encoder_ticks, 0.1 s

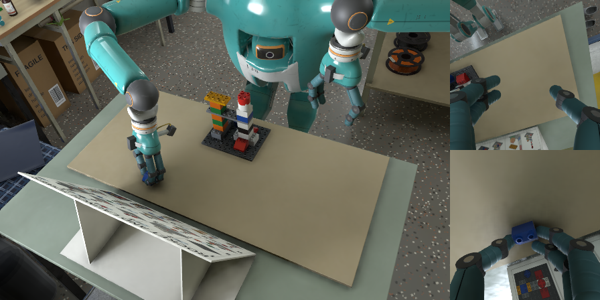R joints 109 59 -80 94 79 -78 -1, 607 -170 30, 25 -5 -97, 45 89 7, 24, tips 0 -21 146, 12 23 147, -12 17 146. L joints 126 89 -73 121 115 -97 -58, 411 248 204, 0 0 -100, 49 87 0, 70, tips 0 44 146, 12 -43 147, -12 -43 147. Torso joints 378. Base. Camera 1056 305 784, -59 -31 -75, -38 92 -8
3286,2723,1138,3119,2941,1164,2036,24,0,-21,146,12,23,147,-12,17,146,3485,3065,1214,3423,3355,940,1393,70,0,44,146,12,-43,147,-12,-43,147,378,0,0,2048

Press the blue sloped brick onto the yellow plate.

3286,2723,1138,3118,2941,1164,2036,7,0,-13,143,12,16,144,-12,13,144,3485,3065,1214,3423,3355,940,1393,70,0,44,146,12,-43,147,-12,-43,147,378,0,0,2048
